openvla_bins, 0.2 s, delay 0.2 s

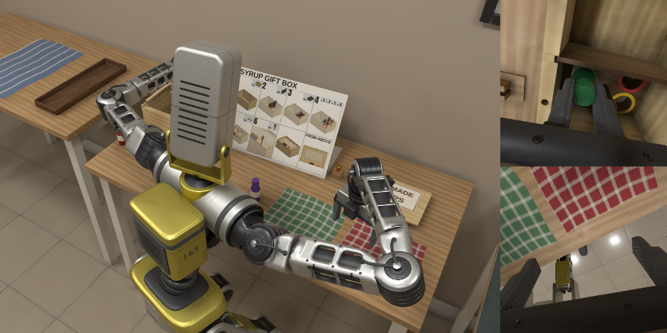R 275 164 1247, 1 74 67, 68 49 -55, 110. L -235 -199 1770, 0 74 67, 51 -58 64, 23. Base. Camera 1150, 0 -74 -67

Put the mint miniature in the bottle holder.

128 128 128 128 128 128 255 128 130 130 128 128 128 0 128 128 128
